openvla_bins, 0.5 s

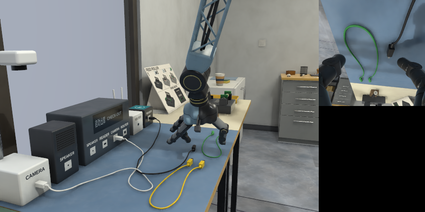R 164 120 1002, 20 77 61, -95 -1 32, 102, tips 0 -64 176, 30 122 159, 0 61 178, -30 124 157. Camera 382, -1 -98 -21

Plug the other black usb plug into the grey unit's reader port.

130 141 130 128 128 128 171 128 128 128 128 128 128 128 128 128 128 128 128
